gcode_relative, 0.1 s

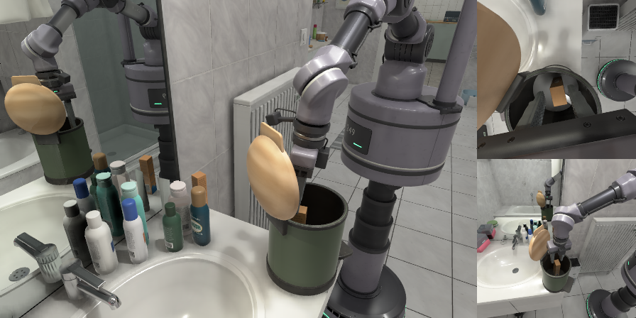R 533 344 180, 8 -4 -100, -54 -84 0, 43. Camera 794 865 586, -22 -86 -47, -97 25 0

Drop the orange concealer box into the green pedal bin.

G91 G1 X2.9 Y-5.6 Z14.4 A-0.2 B-0.2 C2.2 S47.4
